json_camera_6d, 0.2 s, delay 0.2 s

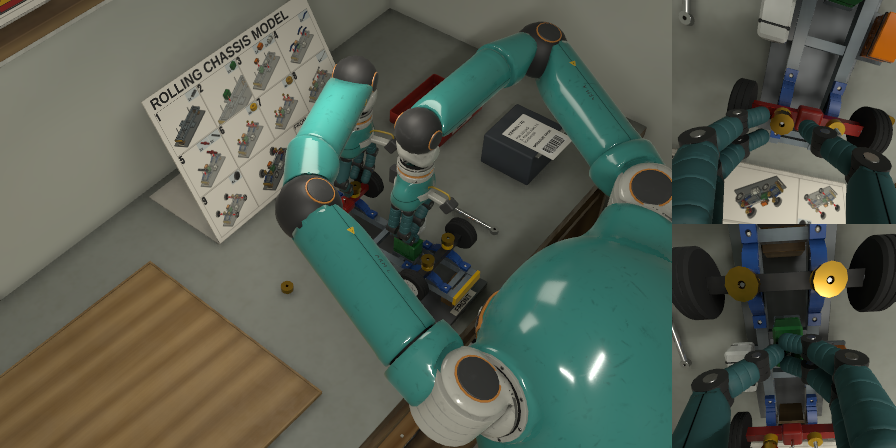R 128 14 1616, 1 67 74, -62 59 -52, 0, tips 0 -9 143, 12 3 143, -12 3 143. L 32 -75 1675, 1 67 74, -46 66 -59, 26, tips 0 22 146, 12 -21 147, -12 -21 147. Base. Camera 1315, -1 -67 -74
{"right": {"position": [0.128, 0.014, 1.616], "rotation": [0.783, 0.457, -0.422, -0.622, 0.586, -0.520], "gripper": 0.000, "thumb": [0.000, -0.009, 0.143], "index": [0.012, 0.003, 0.143], "middle": [-0.012, 0.003, 0.143]}, "left": {"position": [0.032, -0.075, 1.675], "rotation": [0.887, 0.337, -0.317, -0.462, 0.660, -0.592], "gripper": 0.026, "thumb": [0.000, 0.022, 0.146], "index": [0.012, -0.021, 0.147], "middle": [-0.012, -0.021, 0.147]}, "base": [0.000, 0.000, 0.000]}

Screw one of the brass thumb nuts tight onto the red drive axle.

{"right": {"position": [0.127, 0.020, 1.619], "rotation": [0.784, 0.453, -0.424, -0.621, 0.583, -0.525], "gripper": 0.000, "thumb": [0.000, -0.003, 0.141], "index": [0.012, 0.005, 0.144], "middle": [-0.012, 0.005, 0.144]}, "left": {"position": [0.031, -0.071, 1.680], "rotation": [0.897, 0.322, -0.304, -0.443, 0.667, -0.599], "gripper": 0.026, "thumb": [0.000, 0.022, 0.146], "index": [0.012, -0.020, 0.147], "middle": [-0.012, -0.021, 0.147]}, "base": [0.000, 0.000, 0.000]}
